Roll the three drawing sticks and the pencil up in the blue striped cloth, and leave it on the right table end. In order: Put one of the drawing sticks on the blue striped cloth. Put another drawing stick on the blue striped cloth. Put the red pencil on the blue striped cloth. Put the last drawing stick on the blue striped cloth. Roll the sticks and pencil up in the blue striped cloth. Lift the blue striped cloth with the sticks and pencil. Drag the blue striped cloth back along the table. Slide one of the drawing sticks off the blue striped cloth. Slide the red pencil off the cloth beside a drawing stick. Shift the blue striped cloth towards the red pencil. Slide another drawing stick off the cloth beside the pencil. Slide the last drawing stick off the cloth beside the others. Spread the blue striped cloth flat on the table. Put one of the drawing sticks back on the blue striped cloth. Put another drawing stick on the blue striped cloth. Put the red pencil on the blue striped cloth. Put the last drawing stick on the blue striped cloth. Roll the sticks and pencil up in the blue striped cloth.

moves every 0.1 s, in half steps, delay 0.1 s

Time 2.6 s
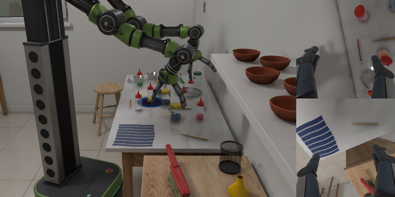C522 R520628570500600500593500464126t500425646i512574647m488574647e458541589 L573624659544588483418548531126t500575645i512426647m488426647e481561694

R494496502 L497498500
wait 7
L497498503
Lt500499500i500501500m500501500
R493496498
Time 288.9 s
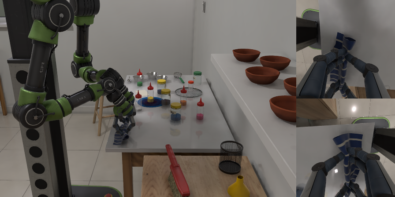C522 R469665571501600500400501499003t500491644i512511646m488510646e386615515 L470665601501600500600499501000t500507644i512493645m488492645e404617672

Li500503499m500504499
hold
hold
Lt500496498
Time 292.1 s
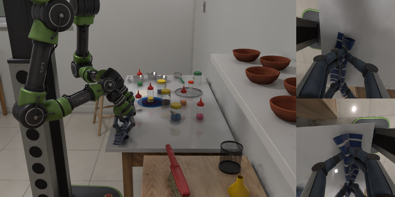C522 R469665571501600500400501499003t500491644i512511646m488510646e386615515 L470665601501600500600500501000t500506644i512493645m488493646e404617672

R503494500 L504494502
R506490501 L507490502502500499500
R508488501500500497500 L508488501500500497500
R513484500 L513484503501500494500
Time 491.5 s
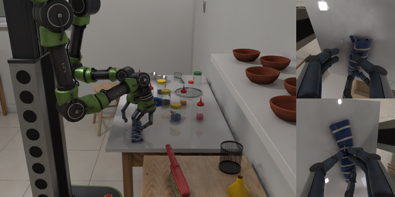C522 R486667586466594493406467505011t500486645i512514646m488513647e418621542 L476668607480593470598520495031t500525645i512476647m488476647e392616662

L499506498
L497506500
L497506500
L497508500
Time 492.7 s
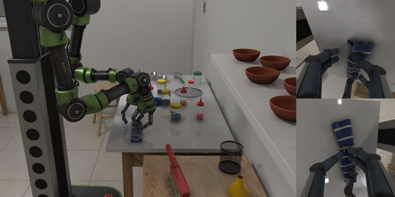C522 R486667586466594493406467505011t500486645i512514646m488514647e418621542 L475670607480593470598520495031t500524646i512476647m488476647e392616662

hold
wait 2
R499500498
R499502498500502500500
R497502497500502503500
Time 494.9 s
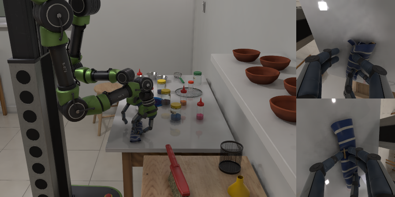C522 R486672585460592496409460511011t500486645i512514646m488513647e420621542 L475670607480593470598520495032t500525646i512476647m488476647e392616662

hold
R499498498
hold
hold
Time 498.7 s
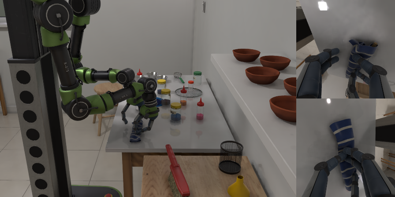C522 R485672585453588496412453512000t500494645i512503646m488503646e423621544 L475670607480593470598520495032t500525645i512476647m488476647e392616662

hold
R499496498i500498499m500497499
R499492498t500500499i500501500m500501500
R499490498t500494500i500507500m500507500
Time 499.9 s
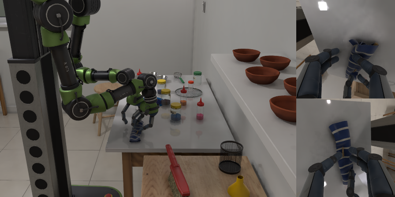C522 R485667585453588497412453512017t500482645i512517647m488517647e423620544 L475670607480593470598520495032t500525645i512476647m488476647e392616662

hold
hold
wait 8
L500496500t500501500i500498500m500498500
L500490500
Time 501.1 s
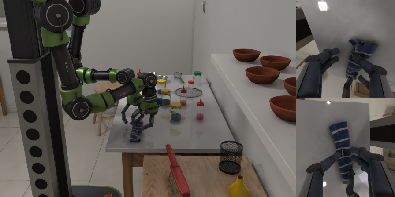C522 R485666585453588496412453512024t500479646i512520647m488520647e423620545 L475670607480593470598520495032t500525645i512476647m488476647e392616662

L502486499t500503500i500497500m500497500
L502484499
L504484499502500499500t500504500i500496500m500496500
L507486496503500497500i500497500m500497500
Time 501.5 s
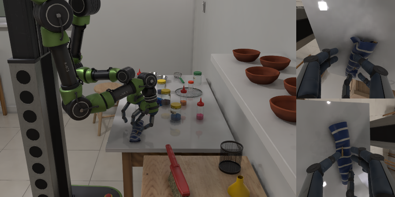C522 R485666585453588496412453512024t500479646i512520647m488520647e423620545 L476668607480593470598519495037t500528646i512474647m488474647e392616661

L511490494503498495500t500503500i500496500m500496500
L511494491505498493500t500503500i500497500m500497500
L511498491506498492500t500504500i500496500m500496500
L512498490506498492500t500504500i500496500m500496500
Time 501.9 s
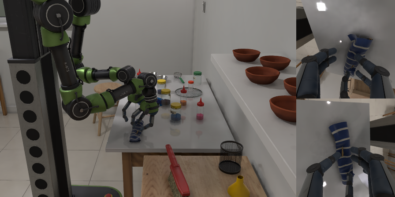C522 R485666585453588496412453512024t500479645i512520647m488520647e423620545 L478666606483594472598517496045t500531646i512470647m488470647e394616662

L512500490506498492500t500504500
L513500487506498492500t500504500i500496500m500496500
L511500488508498491500t500504500i500496500m500496500
L511502488508498491500i500496500m500496500
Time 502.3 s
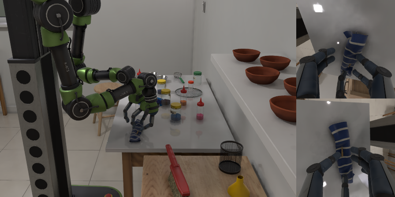C522 R485666585453588496412453512024t500479646i512520647m488520647e423620545 L481666604488596475599512498053t500536646i512466647m488466647e396617662

L510504490508498491500t500503500i500496500m500496500
L507510489508498494500
L505514491506498495500
L502518493506500498500
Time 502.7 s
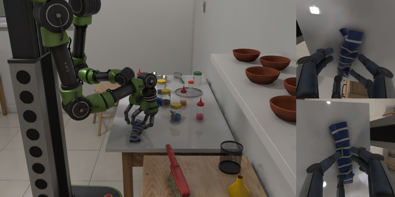C522 R485666585453588496412453512024t500479645i512520647m488520647e423620545 L483668602492598480600508499060t500539646i512462647m488462647e399618663

L501520494
L497518497502500499500
L499514498
L497510500
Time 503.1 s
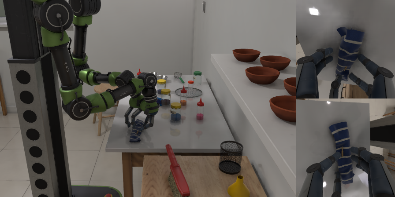C522 R485666585453588496412453512024t500479645i512520647m488520647e423620545 L483671601493598482600507500061t500539646i512461647m488461647e400618663

L497508500
hold
hold
Lt500501500
Lt500497500i500504500m500504500
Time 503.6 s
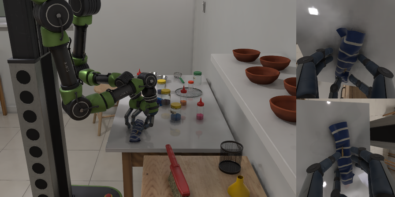C522 R485666585453588496412453512024t500479646i512520647m488520647e423620544 L483672601494598482600506500061t500539645i512461647m488461647e400618663

Li500502500m500502500
L497502500t500496500i500503500m500503500
Lt500496500i500502500m500502500
Lt500496500i500503500m500503500
Lt500496500
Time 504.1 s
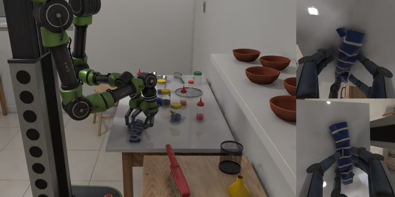C522 R485666585453588496412453512024t500479645i512520647m488520647e423620545 L483672601494598482600506500056t500537645i512464647m488464647e400618663

L496502501t500496500i500503500m500503500
Li500503499m500503499
Lt500496499
Li500503500m500503500
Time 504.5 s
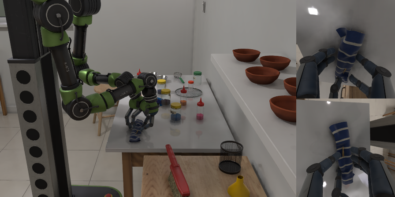C522 R485666585453588496412453512024t500479646i512520647m488520647e423620545 L483672602494598482600506500050t500534645i512467647m488467647e400618663

Lt500497500i500502500m500502500
Lt500498500i500502500m500502500
Lt500497500i500502500m500502500
hold
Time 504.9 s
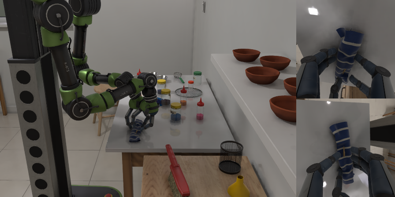C522 R485666585453588496412453512024t500479645i512520647m488520647e423620545 L483672602494598482600506500044t500531645i512470646m488470646e400618663

Li500502500m500502500
Lt500498500i500502500m500502500
Lt500498500
L496500498t500498500
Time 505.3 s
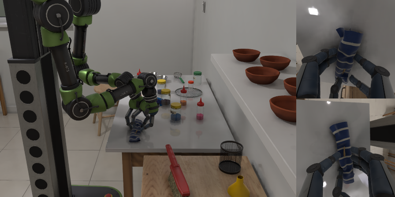C522 R485666585453588496412453512024t500479646i512520647m488520647e423620545 L483672602494598482600506500040t500529645i512472646m488472646e400618663

Lt500498500i500501500m500501500
L496502498t500498500i500501500m500501500
Lt500498500i500502500m500502500
Lt500498500
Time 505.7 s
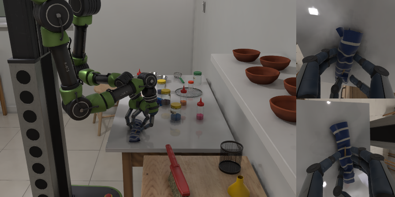C522 R485666585453588496412453512024t500479646i512520647m488520647e423620545 L483673601494598482600506500037t500527645i512473646m488473646e400618663

hold
Lt500498500i500501500m500501500
Li500501500m500501500
Lt500498500
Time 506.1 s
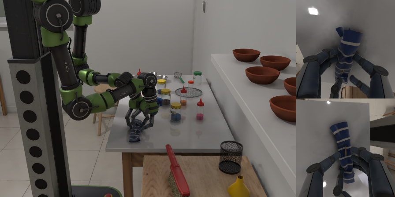C522 R485666585453588496412453512024t500479645i512520647m488520647e423620545 L483673601494598482600506500035t500526645i512474646m488474646e400618664

Li500501500m500501500
Lt500498500i500501500m500501500
hold
Li500501500m500501500
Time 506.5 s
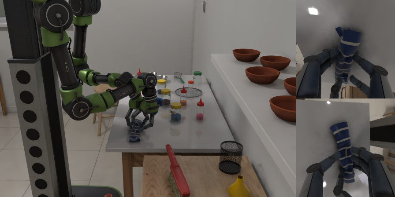C522 R485666585453588496412453512024t500479646i512520647m488520647e423620545 L483673601494598482600506500032t500525644i512475646m488475646e400618664

Lm500501500
Lt500499500i500501500
Lm500501500
Lt500498500
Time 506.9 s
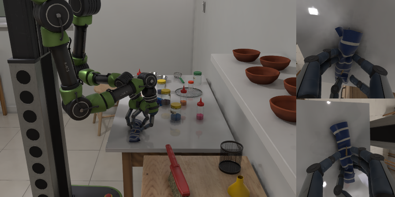C522 R485666585453588496412453512024t500479645i512520647m488520647e423620545 L483673601494598482600506500031t500524644i512476646m488476646e400618664

Li500501500
Lm500501500
Li500501500
Lt500499500i500501500m500501500
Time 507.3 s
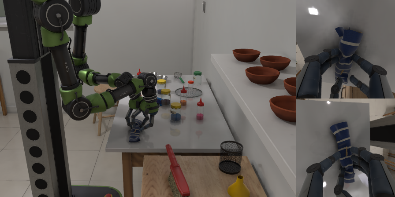C522 R485666585453588496412453512024t500479646i512520647m488520647e423620545 L483673601494598482600506500029t500523644i512477646m488477646e400618664

hold
Lm500501500
Lt500499500i500501500
hold
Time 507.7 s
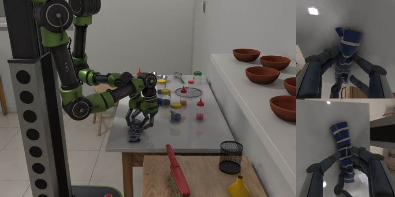C522 R485666585453588496412453512024t500479645i512520647m488520647e423620545 L483673601494598482600506500028t500523644i512478646m488478646e400618664

hold
Lt500499500
hold
Lm500501500
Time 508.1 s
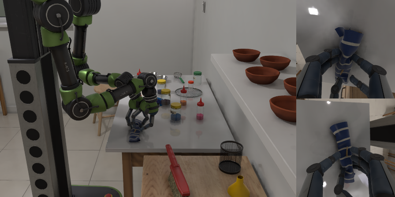C522 R485666585453588496412453512024t500479645i512520647m488520647e423620545 L483673601494598482600506500027t500522644i512478646m488478646e400618664

hold
hold
Lt500499500
hold
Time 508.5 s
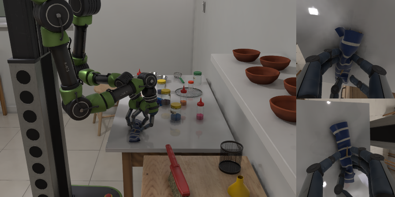C522 R485666585453588496412453512024t500479645i512520647m488520647e423620545 L483673601494598482600506500026t500522644i512478646m488479646e400618664

Li500501500
hold
hold
hold
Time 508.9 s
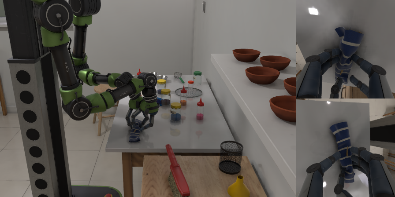C522 R485666585453588496412453512024t500479645i512520647m488520647e423620545 L483673601494598482600506500026t500521644i512479646m488479646e400618663

hold
hold
Lt500499500
hold
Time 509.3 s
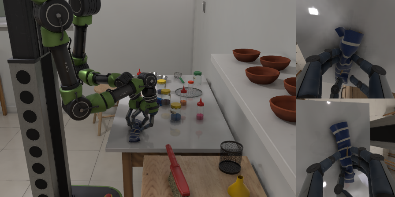C522 R485666585453588496412453512024t500479645i512520647m488520647e423620545 L483673601494598482600506500025t500521644i512479646m488479646e400618663

Lm500501500
hold
hold
hold
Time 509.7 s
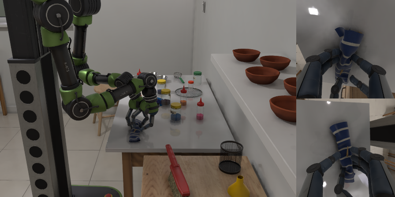C522 R485666585453588496412453512024t500479645i512520647m488520647e423620545 L483673601494598482600507500025t500521644i512479646m488479646e400618663

hold
hold
hold
hold
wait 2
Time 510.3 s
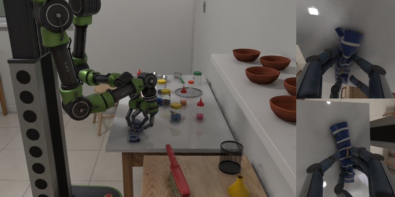C522 R485666585453588496412453512024t500479646i512520647m488520647e423620545 L483673601494598482600507500025t500521644i512479646m488479646e400618663

hold
hold
hold
hold
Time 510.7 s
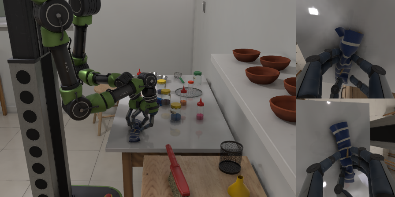C522 R485666585453588496412453512024t500479646i512520647m488520647e423620545 L483673601494598482600507500025t500521644i512479646m488479646e400618663

hold
hold
hold
hold
hold
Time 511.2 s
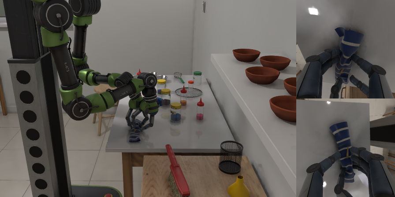C522 R485666585453588496412453512024t500479646i512520647m488520647e423620545 L483673601494598482600507500025t500521644i512479646m488479646e400618663

hold
hold
hold
hold
hold
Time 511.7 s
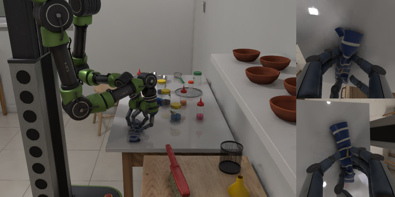C522 R485666585453588496412453512024t500479646i512520647m488520647e423620545 L483673601494598482600507500025t500521644i512479646m488479646e400618663

hold
hold
hold
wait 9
R496498501499502498500
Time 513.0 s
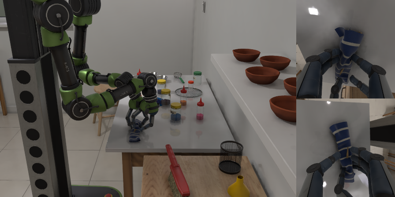C522 R485666585453588496412453512024t500479645i512520647m488520647e423620545 L483673601494598482600507500025t500521644i512479646m488479646e400618663

Rt500501500i500499500m500499500
R493498501500504497500
R494500499500504497500
R492500499500504497500t500504499i500497499m500497499
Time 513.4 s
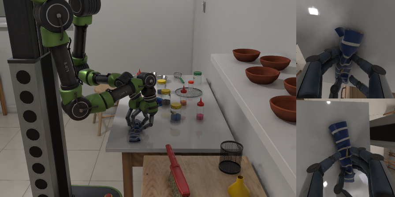C522 R485666585454588497412454513022t500480645i512519647m488519647e423621544 L483673601494598482600507500025t500521644i512479646m488479646e400618663

R493502501500506497500t500501500i500499500m500499500
R491500502500506497500t500504499i500497499m500497499
R493500501500506497500t500500501i500499500m500499500
R491498502500506497500t500502500i500499500m500499500
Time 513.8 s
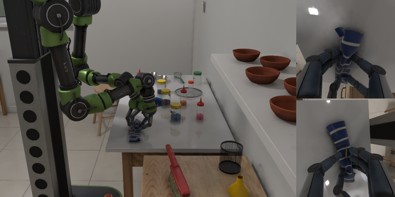C522 R484666585455589499412456516018t500483645i512517646m488517646e421621543 L483673601494598482600507500025t500521644i512479646m488479646e400618663

R491500502500506497500t500500501i500499501m500499501
R491500502497506497500t500503499i500499500m500499500
R491500502497506497500t500501500m500499500
R493500501500506497500i500499500m500499500
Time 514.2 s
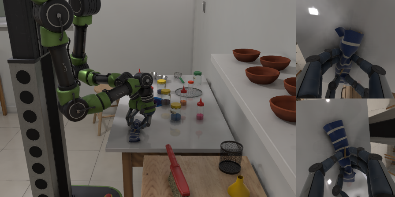C522 R483666586456590500412457520015t500484645i512516646m488516646e420621543 L483673601494598482600507500025t500521644i512479646m488479646e400618663

R493502501500506497500i500501500m500501500
R493506504t500503499i500498499m500498499
R493508504t500501500i500498500m500498500
R493510504t500502499i500498500m500498500
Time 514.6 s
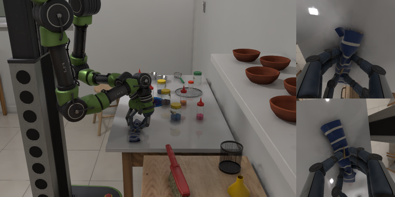C522 R482667586458591501412459522013t500485645i512515646m488515646e419621542 L483673601494598482600507500025t500521644i512479646m488479646e400618663

R494512502t500505498i500497499m500496499
R494512502t500499500i500500501m500500501
R496512501t500498501
R497510500i500501501m500501501
